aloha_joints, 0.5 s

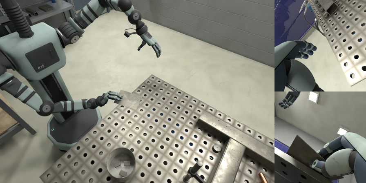R joints 36 -6 90 59 -67 -11 -139, 526 166 4, 86 51 -8, 7 4 100, 0, tips 13 35 104, 16 43 104, 6 43 105, -11 42 102. L joints 152 53 41 90 65 -10 -49, 540 400 193, 0 0 -100, -98 -18 0, 81, tips 13 22 97, 18 -100 97, 4 -100 99, -11 -101 95. Torso joints 674. Camera 944 -214 716, -40 51 -76, 78 63 2
[2.650, 0.928, 0.707, 1.568, 1.127, -0.167, -0.849, 1.00, 0.013, 0.022, 0.097, 0.018, -0.100, 0.097, 0.004, -0.100, 0.099, -0.011, -0.101, 0.095, 0.634, -0.102, 1.562, 1.025, -1.174, -0.190, -2.424, 0.00, 0.013, 0.035, 0.104, 0.016, 0.043, 0.104, 0.006, 0.043, 0.105, -0.011, 0.042, 0.102, 0.674]

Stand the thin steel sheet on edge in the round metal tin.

[2.651, 0.929, 0.707, 1.569, 1.128, -0.167, -0.849, 1.00, 0.013, 0.022, 0.097, 0.017, -0.100, 0.098, 0.003, -0.100, 0.099, -0.011, -0.101, 0.095, 0.718, -0.004, 1.550, 1.316, -1.086, 0.085, -2.529, 0.00, 0.017, 0.064, 0.087, 0.017, 0.029, 0.097, 0.004, 0.034, 0.099, -0.010, 0.037, 0.100, 0.674]
